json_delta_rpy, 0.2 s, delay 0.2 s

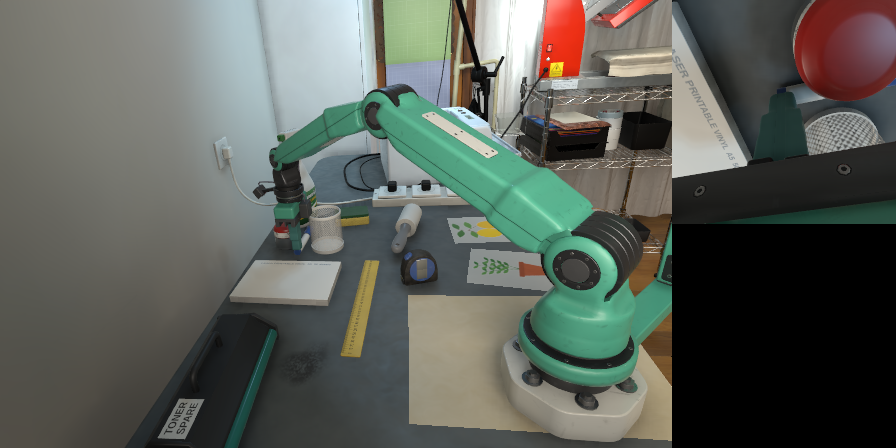R 623 71 29, 1 0 -100, 67 -74 0, 0. Camera -189 483 490, 76 -50 -42, -58 -81 -9

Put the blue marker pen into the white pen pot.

{"arm": {"position": {"x": -5.3, "y": 5.4, "z": 0.1}}}
